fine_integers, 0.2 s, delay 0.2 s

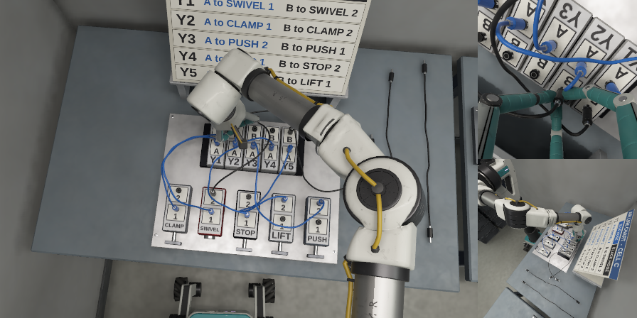R 656 -50 73, 17 -14 -98, 2 99 -14, 5, tips 0 -7 198, 11 7 198, -6 2 197. Base. Camera 310 -67 1083, 24 1 -97, 2 -100 -1
65616,-4957,7343,175,29625,-2087,503,0,-734,19782,1102,724,19787,-590,197,19729,0,0,0

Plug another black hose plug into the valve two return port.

65656,-4962,7666,172,29651,-2110,1956,0,1165,18984,-1398,-768,18598,1801,-995,18541,0,3,0
